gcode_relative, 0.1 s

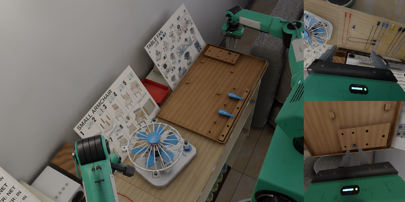R 528 -795 90, 0 0 -100, 100 1 0, 27. L 537 333 429, 0 0 -100, 0 100 0, 110. Base. Camera 140 598 1322, 37 -53 -76, -87 -47 -10

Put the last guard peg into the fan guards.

T1 G91 G1 X0.3 Y-1.9 Z-6.0
